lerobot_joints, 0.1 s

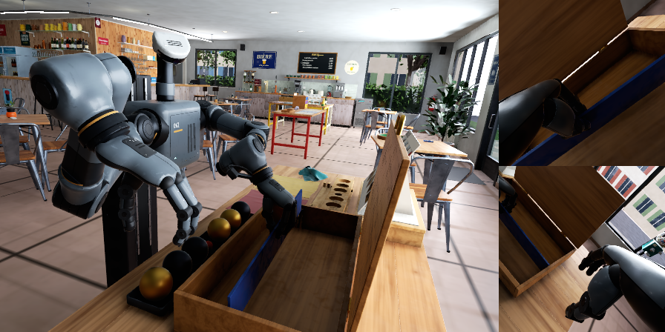R joints 13 65 47 88 70 -109 -24, 419 -641 285, 1 0 -100, 98 18 1, 69, tips 16 4 124, 27 89 125, 6 90 124, -16 90 121. L joints 85 0 -76 76 43 -79 86, 533 -272 124, 1 -5 -100, -98 18 -2, 0, tips 17 -38 124, 24 -54 126, 6 -54 124, -13 -52 120. Torso joints 570. Base. Camera 659 -1013 495, -26 93 -26, 96 29 6
{"right_j1.pos": 13.2, "right_j2.pos": 64.9, "right_j3.pos": 46.5, "right_j4.pos": 88.4, "right_j5.pos": 69.8, "right_j6.pos": -108.8, "right_j7.pos": -23.9, "right_grip.pos": 72, "right_thumb_x.pos": 16.3, "right_thumb_y.pos": 4.3, "right_thumb_z.pos": 123.6, "right_index_x.pos": 27.5, "right_index_y.pos": 89.5, "right_index_z.pos": 124.6, "right_middle_x.pos": 5.6, "right_middle_y.pos": 89.8, "right_middle_z.pos": 124.3, "right_ring_x.pos": -16.4, "right_ring_y.pos": 89.5, "right_ring_z.pos": 120.9, "left_j1.pos": 85.1, "left_j2.pos": 0.5, "left_j3.pos": -76.3, "left_j4.pos": 75.8, "left_j5.pos": 43.4, "left_j6.pos": -79.1, "left_j7.pos": 86.5, "left_grip.pos": 0, "left_thumb_x.pos": 16.8, "left_thumb_y.pos": -37.8, "left_thumb_z.pos": 124.0, "left_index_x.pos": 24.1, "left_index_y.pos": -54.1, "left_index_z.pos": 125.7, "left_middle_x.pos": 5.6, "left_middle_y.pos": -53.6, "left_middle_z.pos": 123.8, "left_ring_x.pos": -13.0, "left_ring_y.pos": -51.7, "left_ring_z.pos": 120.1, "t1.pos": 570.4, "forward.pos": 0.0, "left.pos": 0.0, "turn_left.pos": 0.0}

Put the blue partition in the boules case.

{"right_j1.pos": 13.4, "right_j2.pos": 65.0, "right_j3.pos": 46.0, "right_j4.pos": 87.8, "right_j5.pos": 69.7, "right_j6.pos": -108.5, "right_j7.pos": -24.0, "right_grip.pos": 72, "right_thumb_x.pos": 16.5, "right_thumb_y.pos": 4.5, "right_thumb_z.pos": 123.5, "right_index_x.pos": 27.3, "right_index_y.pos": 89.3, "right_index_z.pos": 124.6, "right_middle_x.pos": 5.6, "right_middle_y.pos": 89.6, "right_middle_z.pos": 124.3, "right_ring_x.pos": -16.3, "right_ring_y.pos": 89.7, "right_ring_z.pos": 120.9, "left_j1.pos": 84.0, "left_j2.pos": 0.0, "left_j3.pos": -77.3, "left_j4.pos": 74.7, "left_j5.pos": 43.0, "left_j6.pos": -77.9, "left_j7.pos": 86.7, "left_grip.pos": 0, "left_thumb_x.pos": 21.8, "left_thumb_y.pos": -75.7, "left_thumb_z.pos": 105.0, "left_index_x.pos": 22.0, "left_index_y.pos": -29.6, "left_index_z.pos": 113.6, "left_middle_x.pos": 5.6, "left_middle_y.pos": -48.2, "left_middle_z.pos": 121.4, "left_ring_x.pos": -13.0, "left_ring_y.pos": -47.6, "left_ring_z.pos": 118.1, "t1.pos": 569.9, "forward.pos": 0.0, "left.pos": 0.0, "turn_left.pos": 0.0}
